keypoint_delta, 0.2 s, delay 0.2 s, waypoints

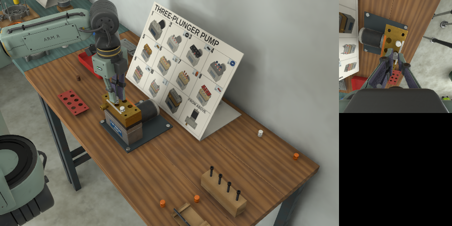R -162 663 775, 0 100 0, -58 0 -81, 11. Base. Camera 826, -1 69 72, 100 1 0

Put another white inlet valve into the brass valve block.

R500506500497500496503500504 B500500500
